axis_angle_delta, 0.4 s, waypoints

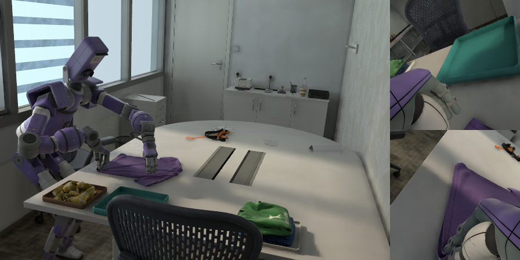R 340 -136 28, -2 -9 -100, 21 97 -9, 0, tips 13 45 125, 23 51 126, 3 47 125, -13 47 122. L 636 -181 76, 4 -7 -100, -58 81 -8, 32, tips 15 -23 124, 21 -70 125, 4 -70 125, -12 -71 122. Base. Camera 1359 -1879 782, -27 93 -26, 95 29 6

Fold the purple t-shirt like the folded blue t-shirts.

right position: 0.0 0.0 0.0; thumb: 0.6 2.9 -1.4; index: -0.5 -2.1 -1.0; middle: 0.2 -0.9 -0.5; ring: 0.0 0.1 0.0
left position: 0.4 -1.7 -3.3; rotation: 0.51 0.16 -0.84 2.7; gripper: 3.3; thumb: 0.0 0.1 0.0; index: 0.0 -0.1 0.0; middle: 0.0 -0.1 0.0; ring: 0.0 0.0 0.0
base: 0.0 0.0 0.0
